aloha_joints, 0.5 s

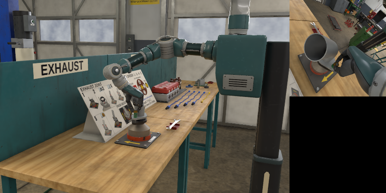R joints 94 10 -114 72 -65 106 29, 499 -49 165, 3 -10 -99, -86 -52 3, 2, tips 14 35 123, 16 60 125, 7 43 68, -9 40 61, -21 40 55. Torso joints 800. Base. Camera -5 1110 491, 36 -91 -20, -93 -37 2
[1.645, 0.179, -1.996, 1.254, -1.136, 1.846, 0.501, 0.02, 0.014, 0.035, 0.123, 0.016, 0.060, 0.125, 0.007, 0.043, 0.068, -0.009, 0.040, 0.061, -0.021, 0.040, 0.055, 0.800, 0.000, 0.000, 0.000]

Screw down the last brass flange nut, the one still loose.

[1.625, 0.321, -1.942, 1.253, -0.933, 1.638, 1.029, 0.00, 0.017, 0.046, 0.120, 0.018, 0.047, 0.121, 0.007, 0.045, 0.063, -0.009, 0.041, 0.057, -0.021, 0.041, 0.052, 0.800, 0.000, 0.000, 0.000]
